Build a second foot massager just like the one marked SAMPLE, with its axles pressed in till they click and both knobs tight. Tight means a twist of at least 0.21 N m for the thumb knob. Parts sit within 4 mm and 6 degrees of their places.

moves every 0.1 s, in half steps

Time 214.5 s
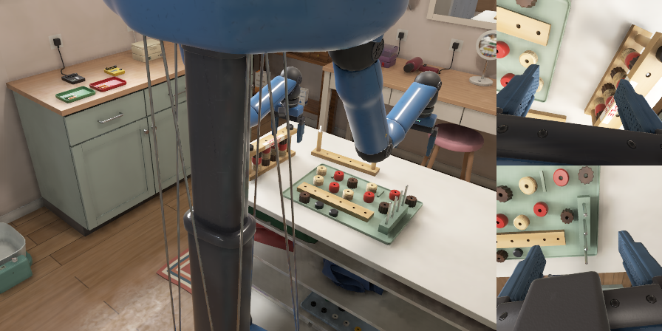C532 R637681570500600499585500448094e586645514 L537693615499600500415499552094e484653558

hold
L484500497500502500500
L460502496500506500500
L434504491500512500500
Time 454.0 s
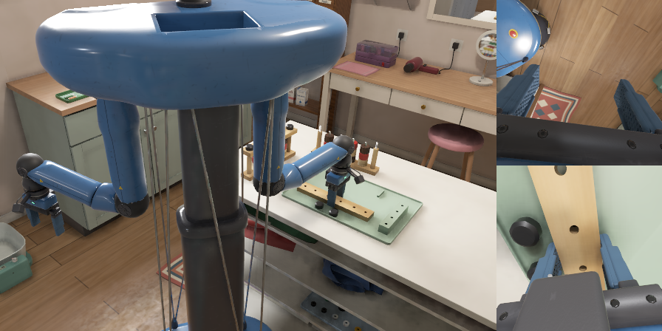C532 R583741579501600499563500578049e517689534 L343730524499600500409499542094e418689505

R498476500
R498468500
R498464500
R500468504
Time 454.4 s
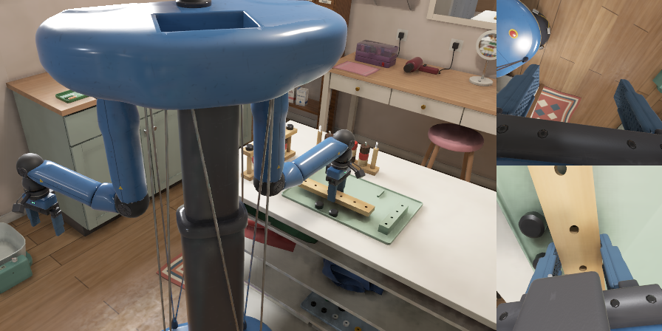C532 R582735579501600500563500578049e517689534 L343730524499600500409499542094e418689505

R504474510
R507480522
R508486534
R512488545500498500500
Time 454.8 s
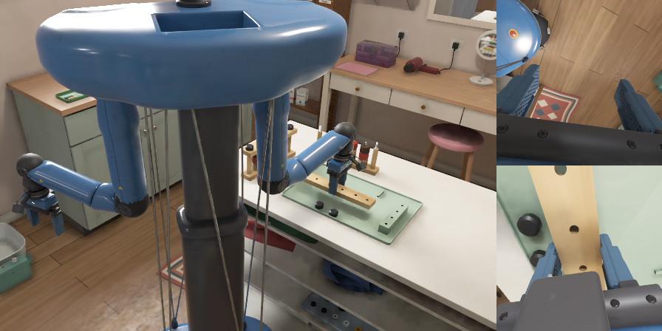C532 R584731584501600499563500578049e521689537 L343730524499600500409499542094e418689505

R514488553
R515486563500496500500
R517486569
R517486571
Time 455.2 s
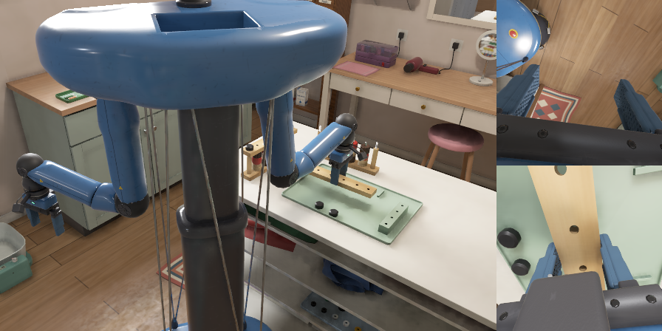C532 R587728598501600499561501579049e530687545 L343730524499600500409499542094e418689505

R517486569502498500500
R517484565502496500500
R515482563
R513478561500498500500
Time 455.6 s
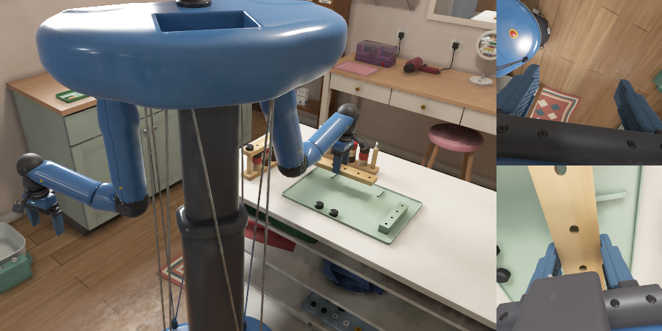C532 R591725612500600499560500580049e537684556 L343730524499600500409499542094e418689505

R512476557
R512474551
R512472549502498500500
R510468548
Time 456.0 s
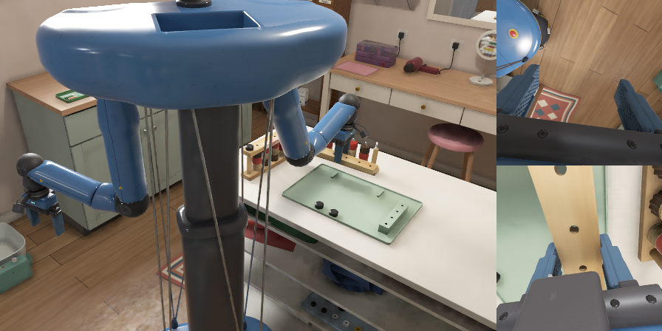C532 R594720624500600499559500581049e543679565 L343730524499600500409499542094e418689505

R510466550
R510466550500498500500
R510468548
R510470544
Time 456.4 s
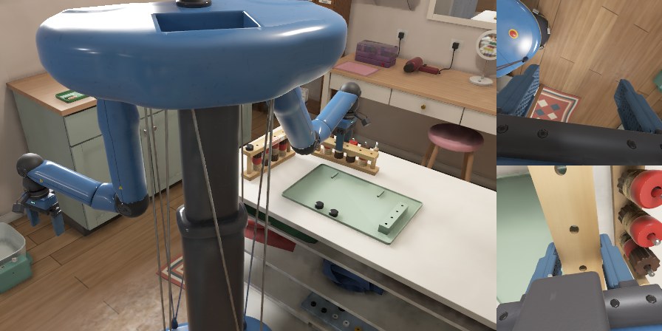C532 R596713636500600499558501581049e548673575 L343730524499600500409499542094e418689505

R508472540
R507476530500498498500
R505482520
R503488514
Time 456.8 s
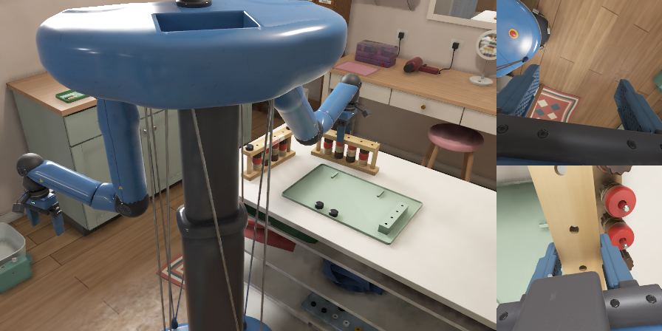C532 R598709643501600499557500582049e551668581 L343730524499600500409499542094e418689505

R502490510
hold
hold
hold
R500496502
